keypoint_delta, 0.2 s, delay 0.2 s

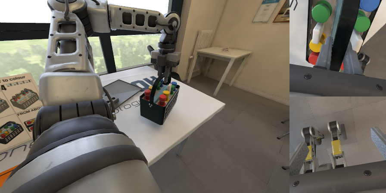R 369 145 -91, 0 100 0, 53 0 -85, 110. L 84 202 416, 0 100 0, 84 0 -55, 19. Base. Head 58 36. Camera 1192, 0 59 81, 100 0 0

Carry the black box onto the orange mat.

R499499499500501500500501500 L499496499484500510516500489 B442500502
